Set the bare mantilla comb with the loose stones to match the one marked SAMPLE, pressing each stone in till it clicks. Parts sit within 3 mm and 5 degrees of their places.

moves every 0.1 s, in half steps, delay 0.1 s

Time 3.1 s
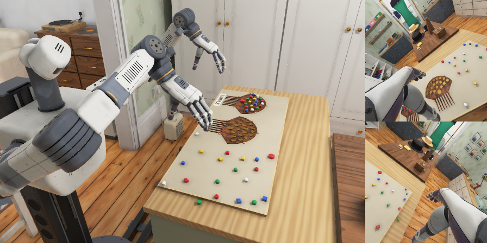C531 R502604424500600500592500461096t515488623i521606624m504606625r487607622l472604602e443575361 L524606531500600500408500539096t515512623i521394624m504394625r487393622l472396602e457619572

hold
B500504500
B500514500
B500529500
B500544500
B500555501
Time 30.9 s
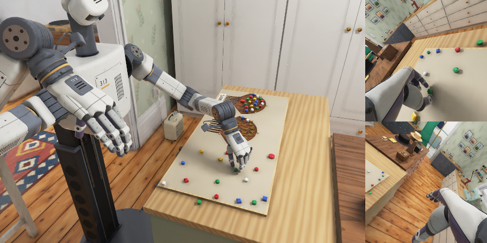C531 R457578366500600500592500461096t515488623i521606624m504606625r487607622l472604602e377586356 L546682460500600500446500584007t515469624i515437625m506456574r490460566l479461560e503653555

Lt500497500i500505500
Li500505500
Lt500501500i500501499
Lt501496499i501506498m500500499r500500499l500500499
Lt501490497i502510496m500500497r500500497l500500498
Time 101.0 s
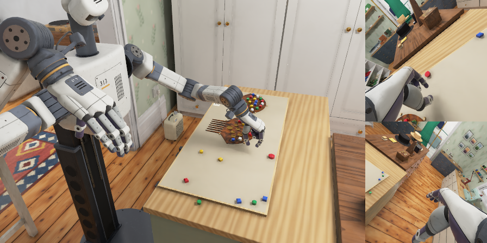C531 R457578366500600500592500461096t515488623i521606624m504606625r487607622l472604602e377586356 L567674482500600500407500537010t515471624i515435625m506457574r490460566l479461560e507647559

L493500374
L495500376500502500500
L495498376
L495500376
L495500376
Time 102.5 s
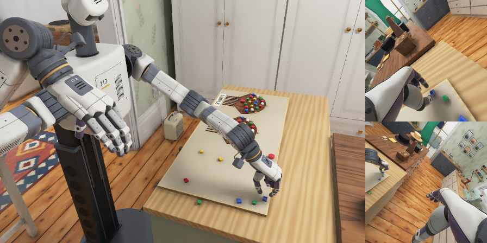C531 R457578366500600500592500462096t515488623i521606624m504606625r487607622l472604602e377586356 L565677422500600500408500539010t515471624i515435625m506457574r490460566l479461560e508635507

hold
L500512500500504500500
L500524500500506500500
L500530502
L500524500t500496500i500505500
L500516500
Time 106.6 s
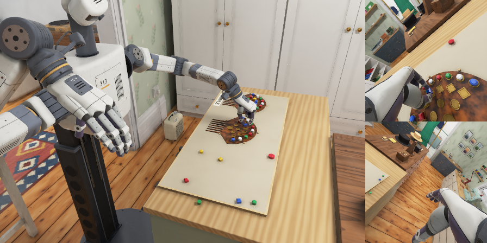C531 R457578366500600500592500461096t515488623i521606624m504606625r487607622l472604602e377586356 L570677533500600500408500539003t515467624i516442625m507455563r490457556l478458551e490628604

hold
hold
hold
L500506500500496500500
L502510500500492500500
L502512500
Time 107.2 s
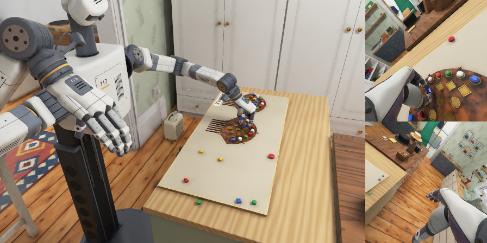C531 R457578366500600500592500461096t515488623i521606624m504606625r487607622l472604602e377586356 L570679534500600500407500538003t515467624i516442625m507455563r490457556l478458551e490629603

L502510500
L500512500
L498510500
L498508500
hold
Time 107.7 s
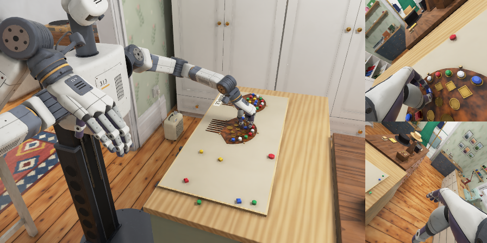C531 R457578366500600500592500462096t515488623i521606624m504606625r487607622l472604602e377586356 L570681533501600500407501536003t515466624i516442625m507455563r490457556l478458551e490630603

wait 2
L500504500t501493498i501506498
L500498500t500501500i500501500
L500484500t500502500i500498500
L498470496t500504500i500497500
L495462482500508500500
L491468464500516500500t500502500i499497500m500501503r500502502l500501502
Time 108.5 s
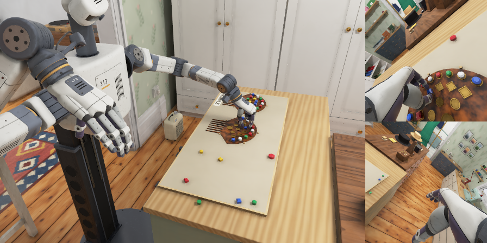C531 R457578366500600500592500461096t515488623i521606624m504606625r487607622l472604602e378586356 L570678533500600500407500536007t515470624i516439625m507455563r490457556l478458551e491628603

L485476437500526500500i499497500m500502504r500501504l501503503
L480486413500528500500m500501507r500503504l501502505
L476492395500530500500r500501505l500501503
L471498387500530500500r500500504l500500502
L469498383500532500500m499500502r500500504l501500502
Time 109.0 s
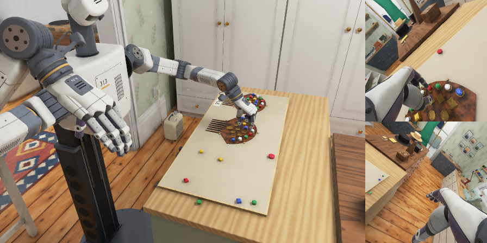C531 R457578366500600500592500461096t515488623i521606624m504606625r487607622l472604602e378586356 L566674516500600500416500554009t515471624i515435625m507457570r490460562l478461556e497634594

L469500381500532500500m499500502r500500502l501500502
L473500383500530500500m500500502r500500502
L473500383500530500500m500500502r500500502l500500502
L471500383500530500500m500500502e535516419
L471500383500530500500m500499502e533512419
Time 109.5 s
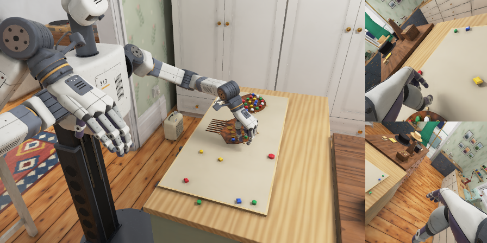C531 R457578366500600500592500461096t515488623i521606624m504606625r487607622l472604602e378586356 L559674488500600500432500573009t515471624i515435625m506457573r490460566l479461559e505641576

L471500383500530500500
L471500383498530500500
L471500383498530500500
L471500383498530500500
L471498381500532500500
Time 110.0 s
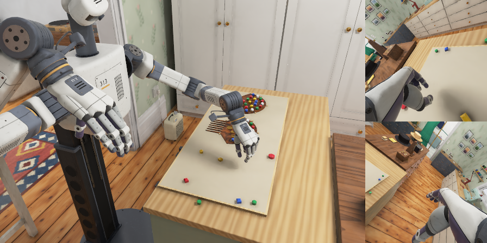C531 R457578366500600500592500461096t515488623i521606624m504606625r487607622l472604602e378586356 L552674461500600500452500588010t515471624i515435625m506456575r490460566l478461559e511642555

L469498381500532500500
L471500383500530500500
L471500385500530500500
L474502393500530500500
L476504407498530498500
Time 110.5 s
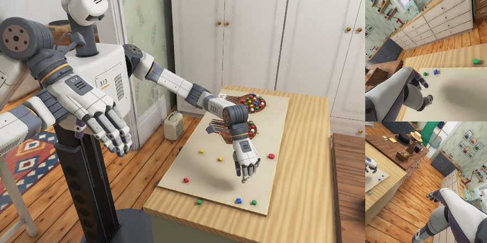C531 R457578366500600500592500461096t515488623i521606624m504606625r487607622l472604602e378586356 L545674433499600501476499597010t515471624i515435625m506456575r490460566l478461559e513640530

L483508431498528498500
L488510452498524500500
L495514476
L498514490
L500510500
